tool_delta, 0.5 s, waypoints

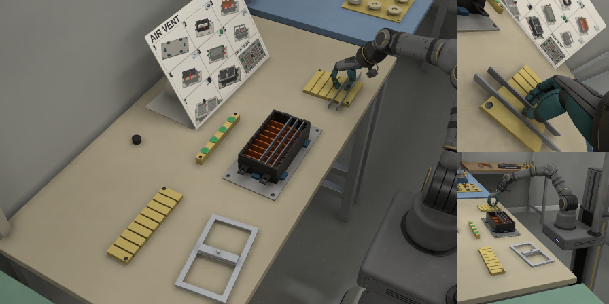R 329 1037 1299, 0 100 0, -86 0 51, 12, tips 12 27 104, 20 52 105, 6 51 105. Base. Camera 1922, -1 71 70, 100 2 0

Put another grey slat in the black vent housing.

R500500499500500500488t500507500i501491500m500490500 B500500500
